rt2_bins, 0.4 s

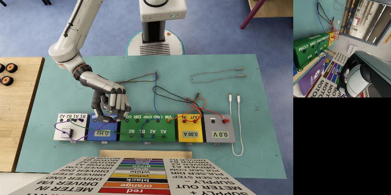R 889 -235 238, 94 1 -34, 0 100 3, 0, tips 25 54 155, 26 78 157, 9 64 89, -14 61 80, -31 59 73. Base. Camera 983 -98 774, -32 -2 -95, 7 100 -5

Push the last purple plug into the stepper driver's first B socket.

0 150 151 83 113 106 148 255 128 128 128 128 128 128 128 128 128 128 128 128 128 128 128 128 128 128
